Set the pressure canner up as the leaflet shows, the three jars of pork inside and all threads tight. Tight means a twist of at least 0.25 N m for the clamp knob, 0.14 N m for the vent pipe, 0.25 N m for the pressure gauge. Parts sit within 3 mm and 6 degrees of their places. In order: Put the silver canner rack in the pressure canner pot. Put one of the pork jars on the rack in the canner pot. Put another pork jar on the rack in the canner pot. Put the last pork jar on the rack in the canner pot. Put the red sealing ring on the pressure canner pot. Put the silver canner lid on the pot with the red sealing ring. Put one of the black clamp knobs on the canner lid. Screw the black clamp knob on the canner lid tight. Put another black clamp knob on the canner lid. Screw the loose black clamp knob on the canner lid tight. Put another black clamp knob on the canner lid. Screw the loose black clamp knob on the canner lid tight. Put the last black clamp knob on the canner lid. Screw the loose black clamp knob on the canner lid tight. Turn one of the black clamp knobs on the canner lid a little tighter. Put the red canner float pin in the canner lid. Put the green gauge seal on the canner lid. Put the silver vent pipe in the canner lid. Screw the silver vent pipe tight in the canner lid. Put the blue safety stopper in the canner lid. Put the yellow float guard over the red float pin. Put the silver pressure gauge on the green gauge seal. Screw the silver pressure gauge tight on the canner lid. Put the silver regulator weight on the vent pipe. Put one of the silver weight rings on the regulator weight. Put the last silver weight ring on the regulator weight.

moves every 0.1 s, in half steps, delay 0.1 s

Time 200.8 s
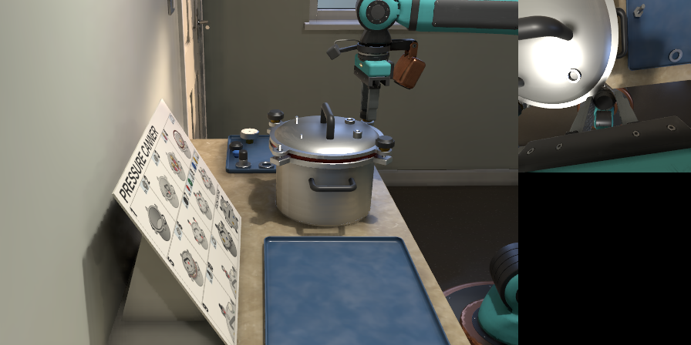C524 R562601557500600500488500599047

R502498500
R502500500500476500500
R502500500500434500500
R502500500500392502500
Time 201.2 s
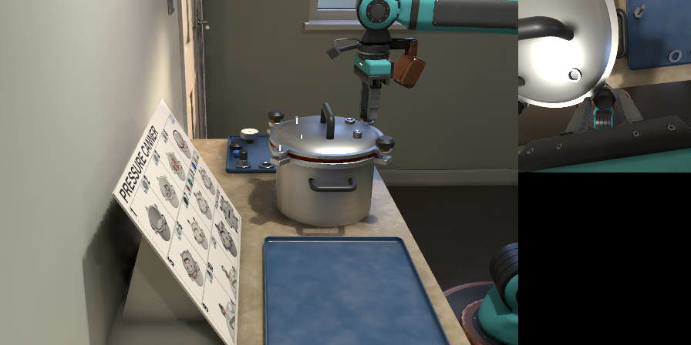C524 R562601557500600500479500598047

R502500500500366502500
R503498499500354500500
R503498499502350501500
R503498500501348501500
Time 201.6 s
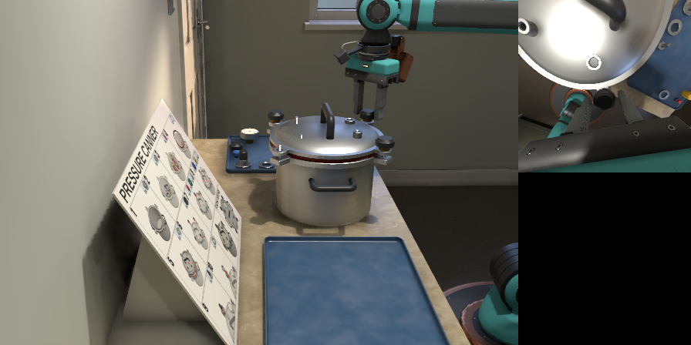C524 R562601557500600500420500561047

R503498500501348502500
R503496501500348500500
R502496499500350500500
R502498500500350500500
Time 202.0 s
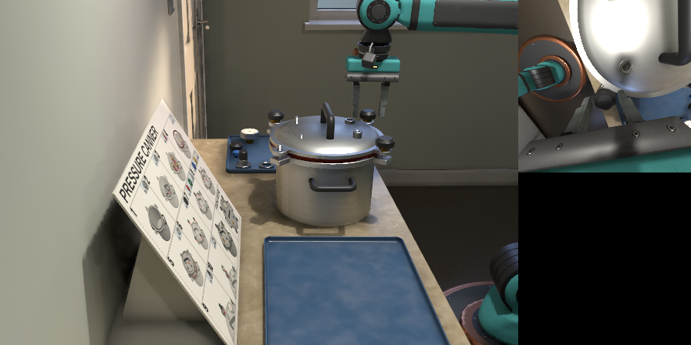C524 R562601557500600500401500486047

R502498498500348500500
R503498499500348500500
R502498501499348502500
R502498501499348502500
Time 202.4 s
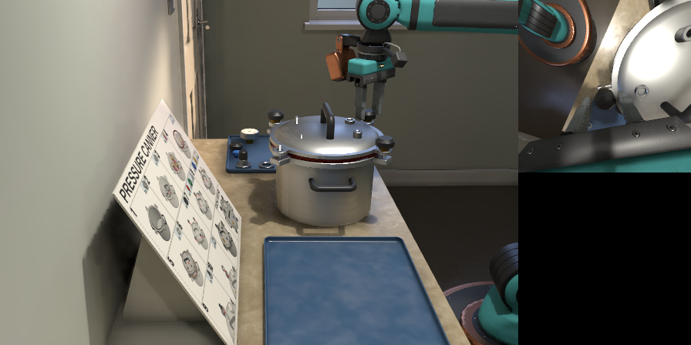C524 R563601556500600500439500420047

R501498502498348501500
R502498499500348500500
R502498499500348500500
R502498500500348500500
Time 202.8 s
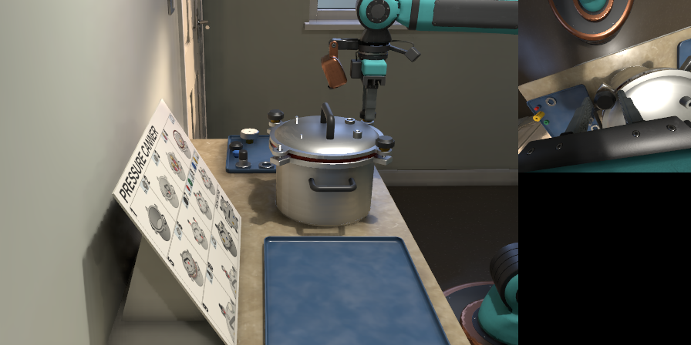C524 R562601556500600500513500401047

R502498500500348500500
R502498501500348500500
R502498501500350500500
R503498500500350500500
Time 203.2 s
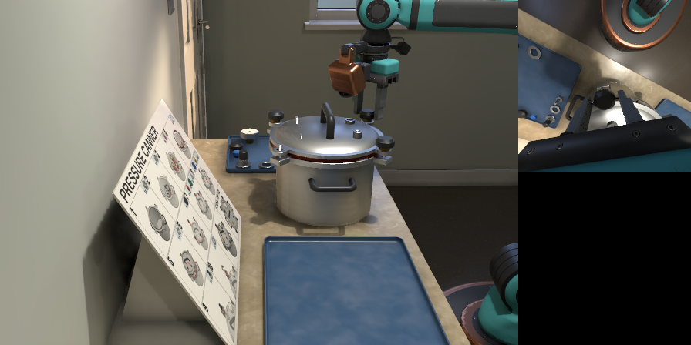C524 R563601557500600500580500440047

R503498500500348500500
R502498499500372500500
R502498499500414500500
hold
